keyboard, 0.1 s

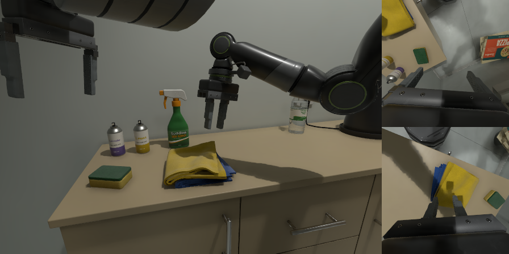R 61 151 519, -15 98 -10, -82 -19 -54, 36. L -225 20 324, -15 99 -4, -37 -9 -92, 110. Camera 286, -1 29 96, 100 4 0

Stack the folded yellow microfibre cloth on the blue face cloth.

R> a1 f3 w4 q4 l1
